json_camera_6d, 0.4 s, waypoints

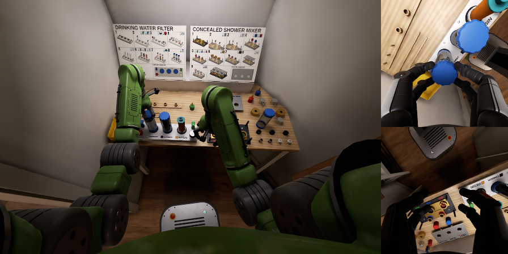R 80 46 696, 0 51 86, -90 -38 22, 59, tips 19 -37 146, 18 37 146, -18 37 146, -18 -37 147. L -219 -65 805, 0 50 86, 54 73 -43, 36, tips 19 26 146, 18 -26 146, -18 -27 146, -18 27 146. Base. Camera 838, 0 -51 -86
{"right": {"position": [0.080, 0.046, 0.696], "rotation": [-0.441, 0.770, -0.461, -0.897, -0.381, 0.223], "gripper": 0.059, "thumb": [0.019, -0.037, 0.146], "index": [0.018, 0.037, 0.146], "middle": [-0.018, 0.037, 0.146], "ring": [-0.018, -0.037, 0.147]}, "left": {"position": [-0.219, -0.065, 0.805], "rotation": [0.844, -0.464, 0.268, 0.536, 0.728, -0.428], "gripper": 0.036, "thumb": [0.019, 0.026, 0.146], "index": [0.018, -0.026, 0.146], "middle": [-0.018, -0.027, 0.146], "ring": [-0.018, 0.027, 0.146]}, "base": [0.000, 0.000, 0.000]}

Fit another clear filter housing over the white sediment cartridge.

{"right": {"position": [0.079, 0.046, 0.696], "rotation": [-0.441, 0.770, -0.460, -0.897, -0.381, 0.223], "gripper": 0.059, "thumb": [0.019, -0.038, 0.146], "index": [0.018, 0.038, 0.146], "middle": [-0.018, 0.036, 0.146], "ring": [-0.018, -0.037, 0.147]}, "left": {"position": [-0.220, -0.064, 0.805], "rotation": [1.000, -0.016, 0.003, 0.015, 0.861, -0.508], "gripper": 0.021, "thumb": [0.018, 0.005, 0.139], "index": [0.020, 0.003, 0.135], "middle": [-0.018, 0.004, 0.134], "ring": [-0.016, -0.003, 0.134]}, "base": [0.000, 0.000, 0.001]}
